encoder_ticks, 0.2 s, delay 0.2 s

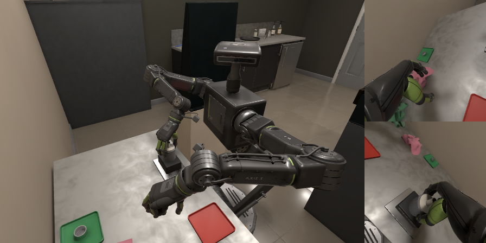R joints 110 16 -97 125 -112 75 -92, 361 52 928, 0 -1 -100, 90 44 -1, 52, tips 15 12 125, 23 80 125, 6 79 125, -10 42 57, -22 42 51. L joints -24 107 33 99 113 -59 -10, 468 387 999, 0 -1 -100, -89 45 0, 56, tips 15 -11 124, 24 -82 126, 6 -82 125, -10 -40 66, -21 -39 60. Torso joints 317. Base. Camera 542 741 1523, -29 -80 -53, -94 34 -1
3295,2234,949,3466,768,2904,1006,52,15,12,125,23,80,125,6,79,125,-10,42,57,-22,42,51,1773,3268,2426,3174,3337,1380,1930,56,15,-11,124,24,-82,126,6,-82,125,-10,-40,66,-21,-39,60,317,0,0,2048

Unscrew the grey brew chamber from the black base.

3233,2348,968,3407,941,2647,379,37,16,24,123,24,74,125,6,75,125,-11,42,57,-21,41,52,1773,3268,2426,3173,3337,1380,1929,56,15,-11,124,24,-82,126,6,-82,125,-10,-40,67,-21,-39,59,317,0,0,2048
